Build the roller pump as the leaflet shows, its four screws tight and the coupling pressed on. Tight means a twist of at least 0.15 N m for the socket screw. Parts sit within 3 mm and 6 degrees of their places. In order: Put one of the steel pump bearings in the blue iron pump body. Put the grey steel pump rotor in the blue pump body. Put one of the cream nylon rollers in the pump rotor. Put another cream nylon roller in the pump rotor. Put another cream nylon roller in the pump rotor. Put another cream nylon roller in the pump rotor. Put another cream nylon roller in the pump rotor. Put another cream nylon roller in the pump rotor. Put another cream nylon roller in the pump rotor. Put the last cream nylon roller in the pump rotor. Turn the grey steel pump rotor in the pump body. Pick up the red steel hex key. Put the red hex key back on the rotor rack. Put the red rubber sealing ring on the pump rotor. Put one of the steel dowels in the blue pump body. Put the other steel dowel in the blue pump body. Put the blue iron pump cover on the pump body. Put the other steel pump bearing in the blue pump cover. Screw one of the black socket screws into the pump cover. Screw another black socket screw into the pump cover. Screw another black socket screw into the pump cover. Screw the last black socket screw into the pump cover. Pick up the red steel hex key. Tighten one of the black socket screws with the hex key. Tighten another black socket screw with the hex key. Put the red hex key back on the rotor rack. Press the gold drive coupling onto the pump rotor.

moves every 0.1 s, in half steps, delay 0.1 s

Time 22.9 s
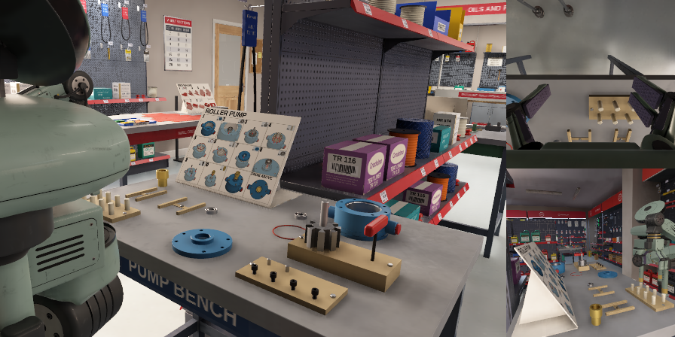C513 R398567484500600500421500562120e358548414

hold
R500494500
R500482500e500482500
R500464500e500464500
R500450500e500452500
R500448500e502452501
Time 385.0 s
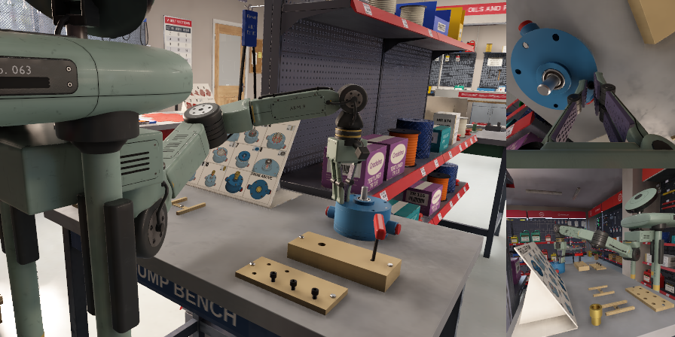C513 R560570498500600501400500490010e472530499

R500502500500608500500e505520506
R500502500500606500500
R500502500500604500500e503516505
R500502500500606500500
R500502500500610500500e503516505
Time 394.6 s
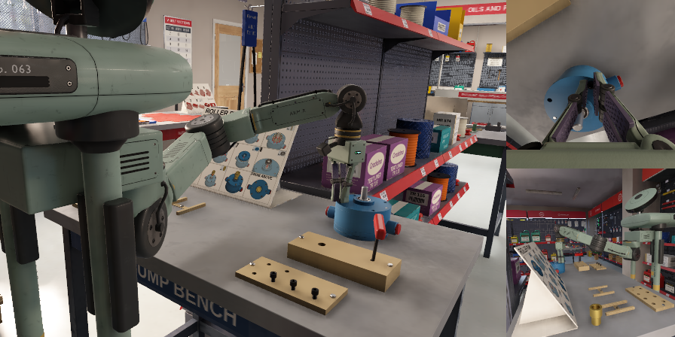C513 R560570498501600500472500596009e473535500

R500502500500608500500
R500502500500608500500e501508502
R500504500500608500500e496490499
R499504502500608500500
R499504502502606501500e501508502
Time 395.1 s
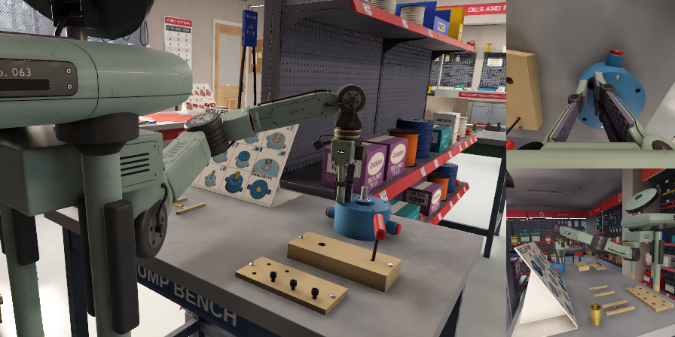C513 R560570498501600500564500577009e473535500

R500504500502608501500e502506501
R500504500500608500500e499490498
R502504501500608500500e498494499
R501504502500608500500
R501504502500608500500e503510503
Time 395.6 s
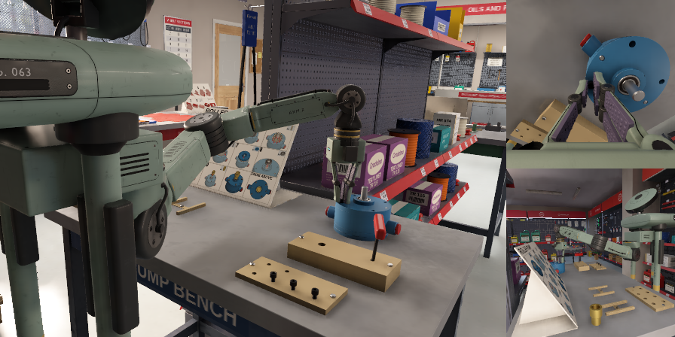C513 R560570497500600500599499488009e473536500

R501504502500606500500e499490498
R502504501502606501500
R502504501502598501500e502506501
R502504501500582500500
R502502501500562500500
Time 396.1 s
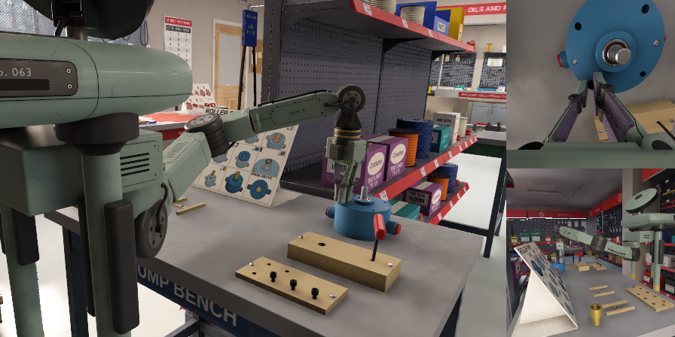C513 R560570498500600500552500415009e473536500

R502502501500544500500
R500502500500524500500
R500502500500508500500
Re498494499
hold
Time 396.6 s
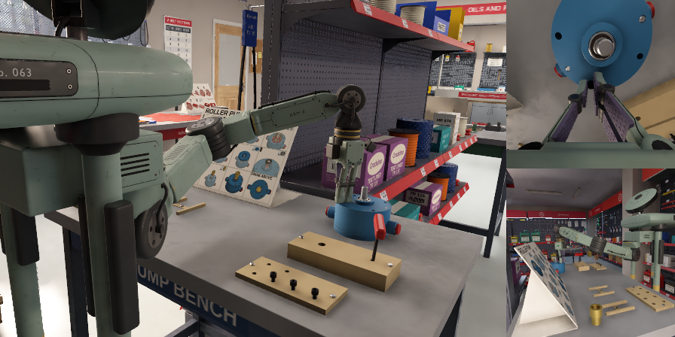C513 R560570498500600500533500406009e474537501

hold
R500502500500500500514
hold
R502502501500500500505
hold
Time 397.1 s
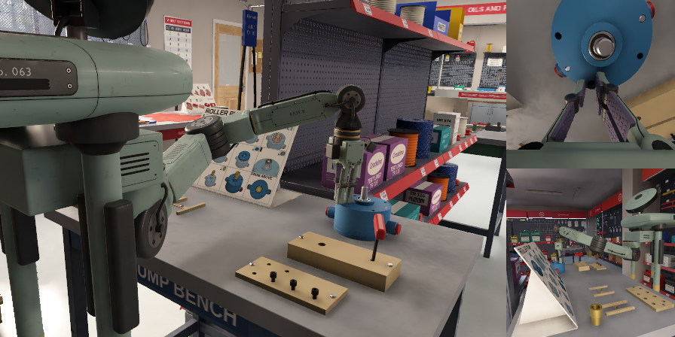C513 R560571498500600500533500406024e474537500

hold
hold
R500500500500498500504
hold
hold
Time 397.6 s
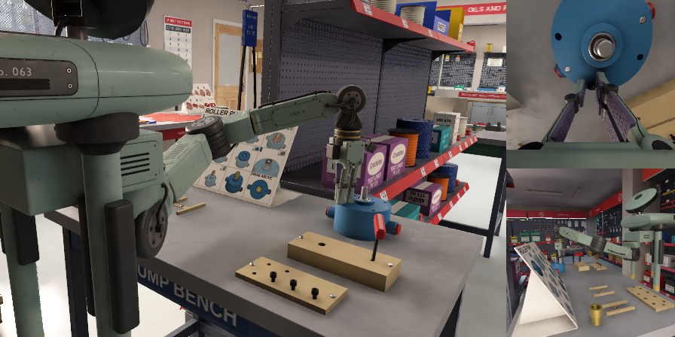C513 R560571498500600500534500406018e474537500

R498500499
hold
hold
hold
R500500500500486500500
R500500500500468500500
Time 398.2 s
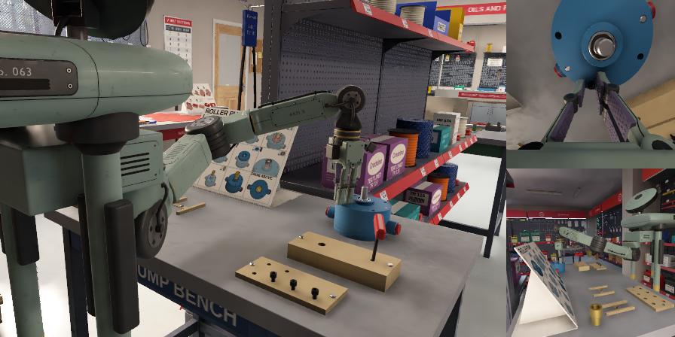C513 R560571498500600500535500406018e473537501

R500500500500446500500e499490498
R500500500500426500500
R498500499500410500500e495484496
R500500500500400500500
R500500500500394500500e495480494
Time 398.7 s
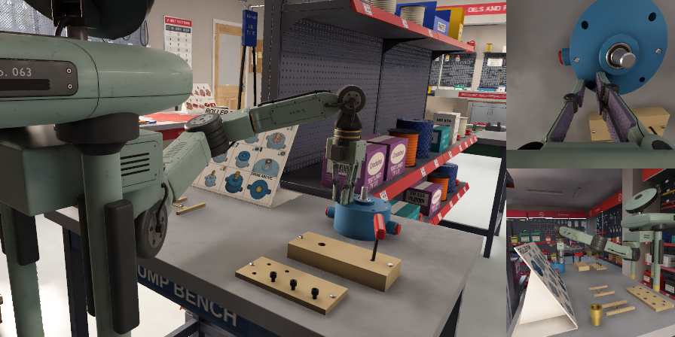C513 R560571497500600500583500445018e473534500

R500500500498392499500
R498500499500392500500e493480494
R500500500500394500500
R500500500500394500500e494476492
R501500498498394499500
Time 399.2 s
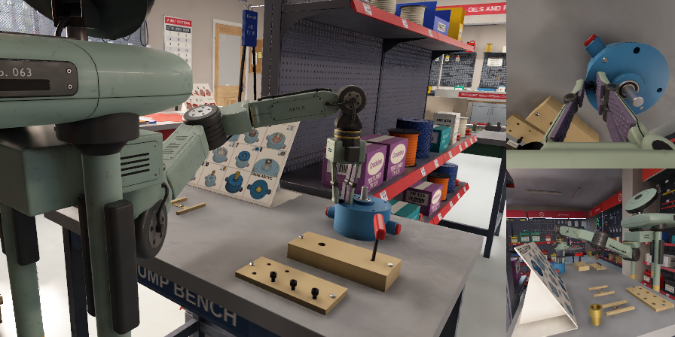C513 R560571498500600500592500540018e471529498

R501498498500394500500e495476490
R502500499500392500500
R502500501500392500500e500498500
R500500500500392500500
R500500500500392500500e499504502
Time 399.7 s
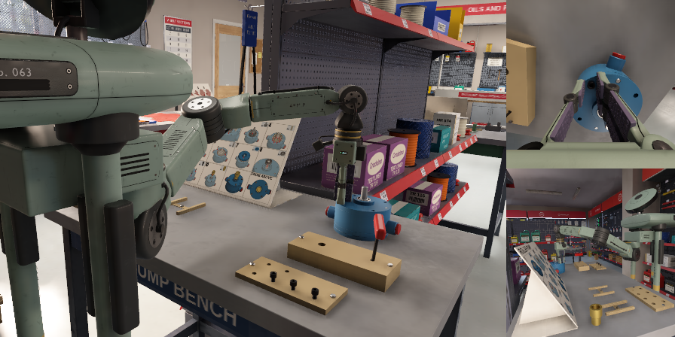C513 R560571498500600500518500598018e471525497

R500500500500392500500
R501500502500392500500
R501500502500394500500e500502500
R502500501501392498500
R500500500501392498500
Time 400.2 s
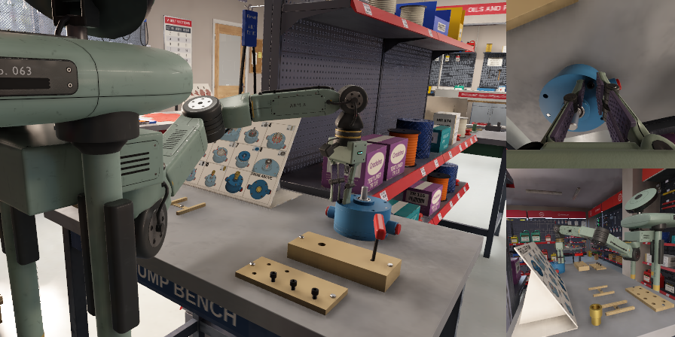C513 R560571498500600500428500570018e471525497

R499500502500392500500e501506504
R499500502498394499500
R500502500498394499500
R498500499500394500500e500502500
R500498500500392500500
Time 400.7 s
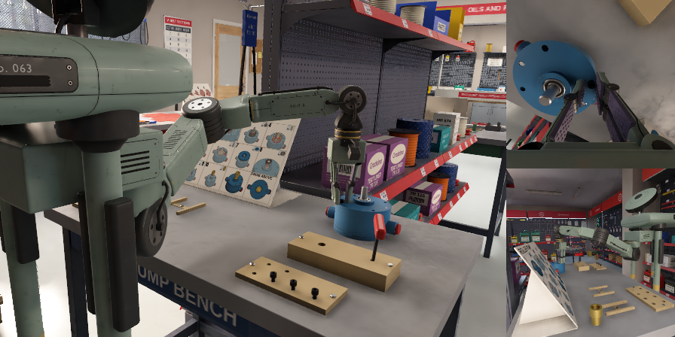C513 R560571498500600500402500478018e471525497

R500500500500394500500
R500498500500404500500
R500500500500416500500e496480491
R499500502500436500500
R498500499500454500500
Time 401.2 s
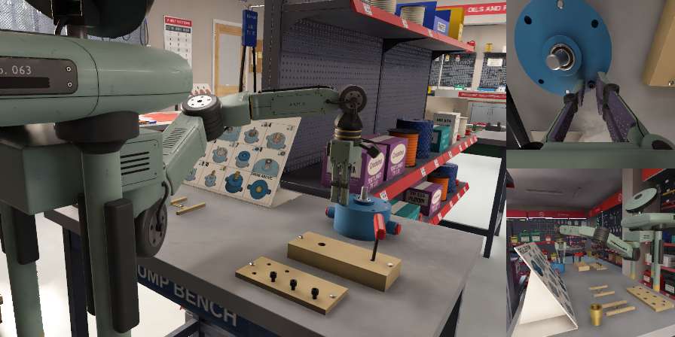C513 R560571498500600500453500412018e471522495

R500500500500478500500
R500500500
hold
hold
R500500500500500500482
hold
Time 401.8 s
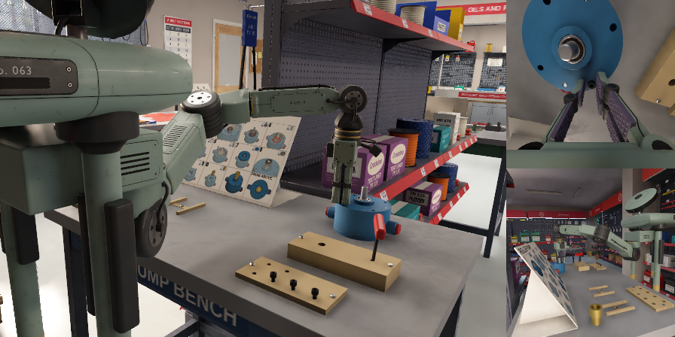C513 R560570498500600500467500406018e471521495

hold
hold
hold
hold
hold
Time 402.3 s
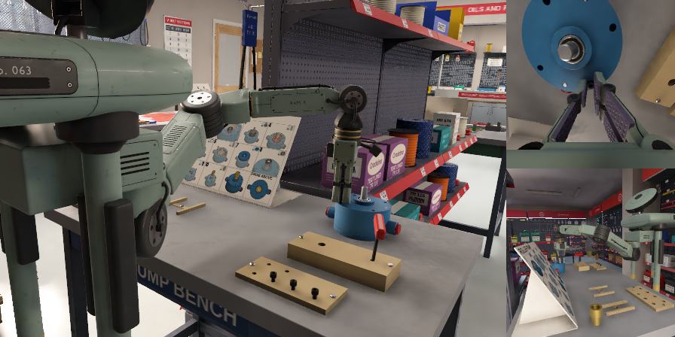C513 R560570498500600500467500406010e471522495

hold
hold
hold
R500500500501516498500
R500502500501534498500
R500502500500554500500
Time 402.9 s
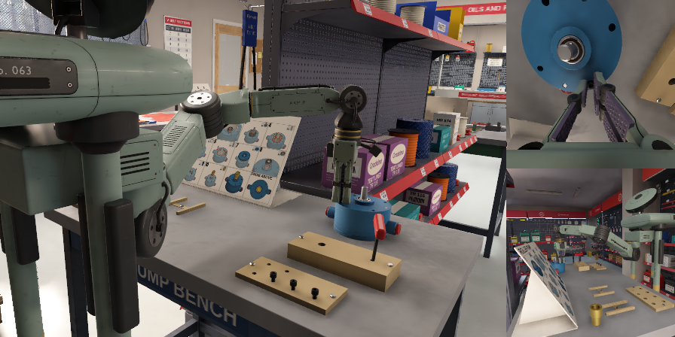C513 R560570498500600500459500409010e470523496

R500502500502572501500e505512506
R500502500502588501500
R500502500500600500500e506520508
R500502500499606502500
R500502500501606502500e507522506
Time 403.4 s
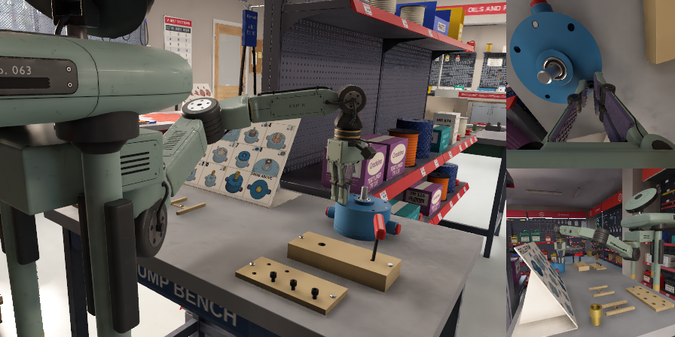C513 R560570498501600500407501462010e471528498

R500502500500606500500
R500500500500606500500e504518507
R500500500500608500500
R498502499502606501500e503516505
R498502499500608500500
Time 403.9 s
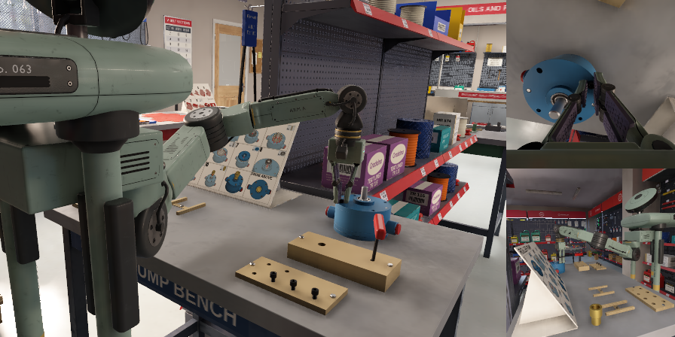C513 R560570498500600500417500556010e473533500

R498502499500606500500e503516503
R498500499500608500500
R498500499500608500500e501508502
R498500501502608501500e496490499
R498500501502606501500e496492499
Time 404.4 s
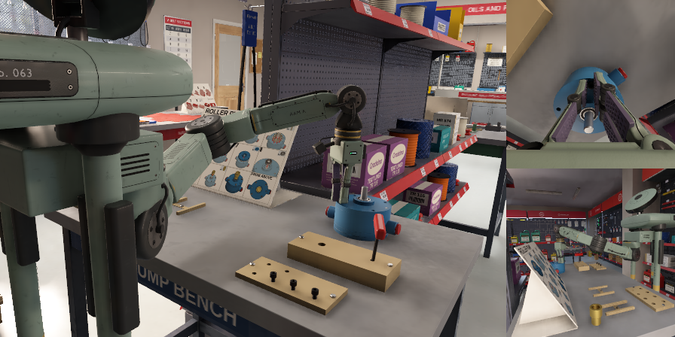C513 R560570498501600500501500600010e473535500

R499500502500606500500
R499502502500608500500e501508502
R499502502500608500500e497488497
R499502502502608501500e496490499
R499502502502606501500
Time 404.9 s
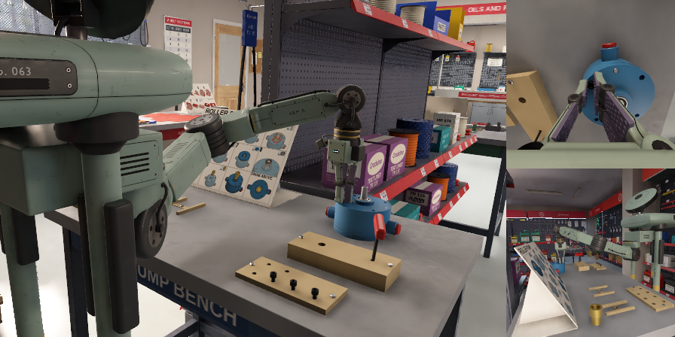C513 R560570498500600500584500555009e473535500

R499502502500610500500e501508502
R500502500500608500500e497490497
R500502500502608501500e499492498
R501502498502608501500
R499502498499606502500e505514504
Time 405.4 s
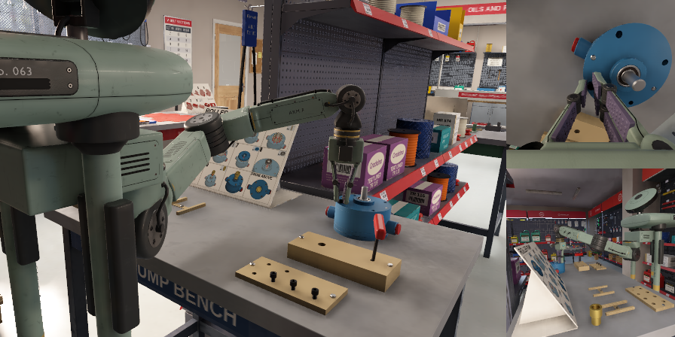C513 R560570498501600500592500460011e473536500

R498502499499596502500e499492498
R502502501500584500500e495484496
R500502500500568500500
R500502500500546500500
R498502501500524500500
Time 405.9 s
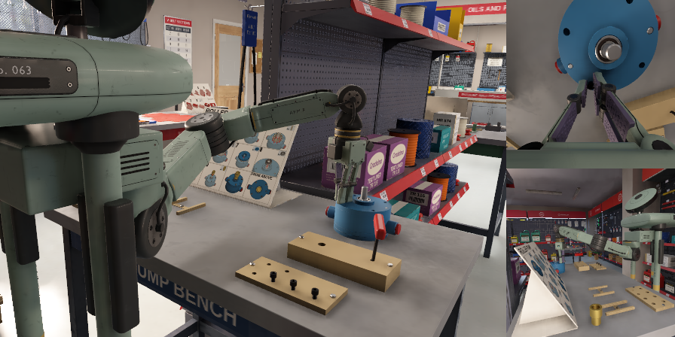C513 R560570498500600500540500408011e473535500

hold
hold
R498502501501500502507
hold
R498502499500500500514
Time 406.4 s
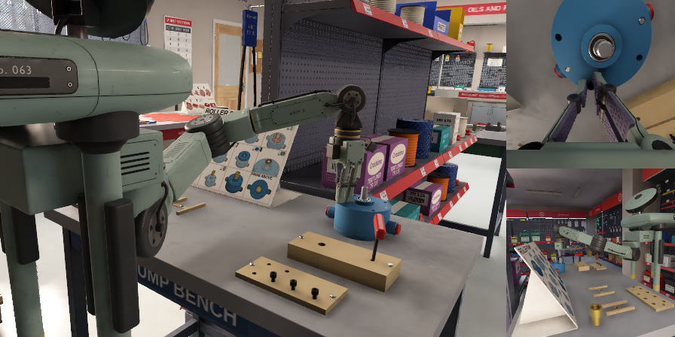C513 R560570498500600500533500406011e474536500

R498502501500500500503
hold
R499502498
R498502499499498502503
hold
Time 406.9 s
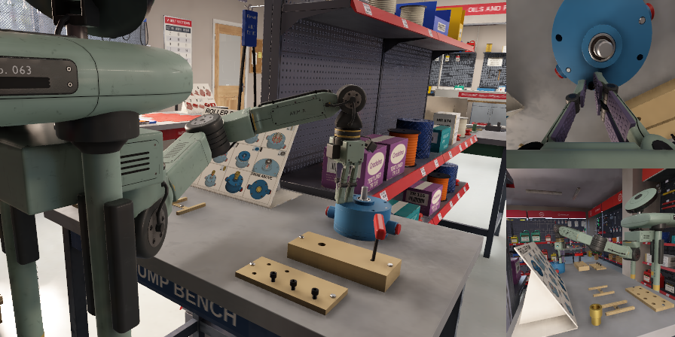C513 R560570498501600500533500406014e473536500

hold
hold
hold
hold
R500500500500500500504
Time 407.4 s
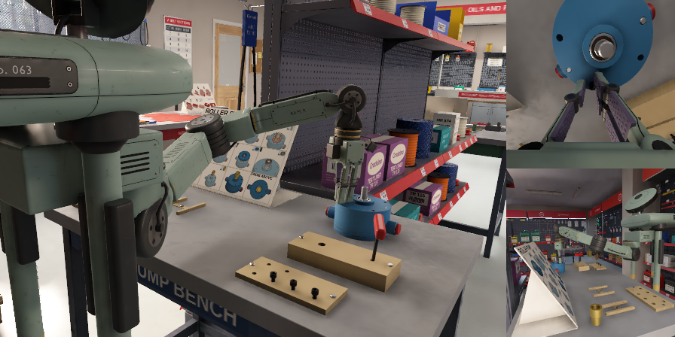C513 R560570498500600500533500406017e474536500

R502498501
R502494499
R501490498
R500486500
R499486502e499486496
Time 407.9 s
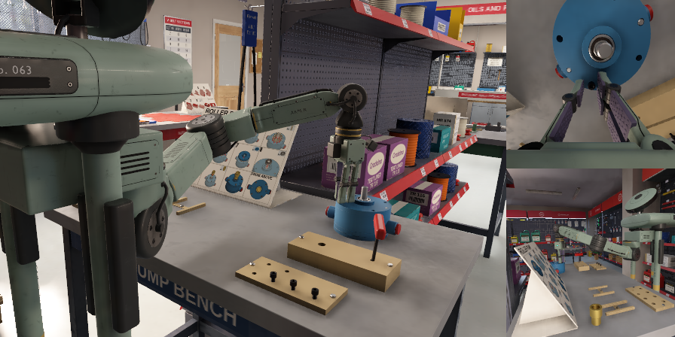C513 R560569498500600500533500406022e474535500

R500490500
R500494500500500500503
R500496500500500500503
R500498500500500500496
R500500500
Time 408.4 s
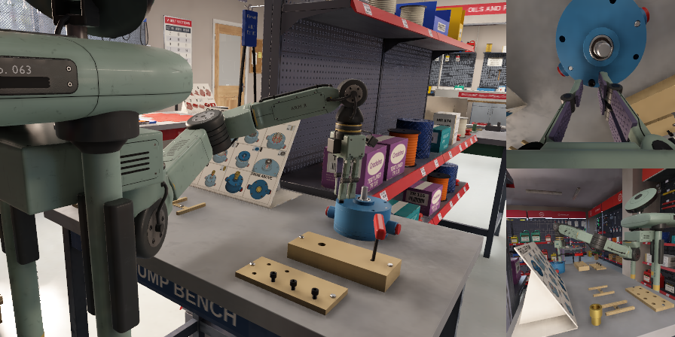C513 R560567498500600500533500406023e474533499

hold
hold
hold
R498500499500498500500
R497498497500494500500
R495496494500492500500
